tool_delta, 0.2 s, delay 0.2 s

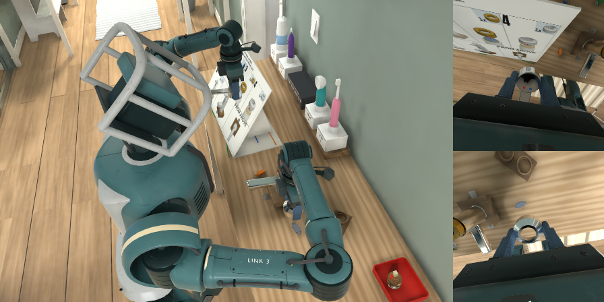R 105 905 657, -1 100 0, 21 0 -98, 54. L -44 798 1052, -1 100 0, 22 0 -98, 44. Base. Camera 1062, -6 71 70, 100 9 0

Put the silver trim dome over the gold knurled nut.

R507448470500500500490 L500500500500500500490 B500500500
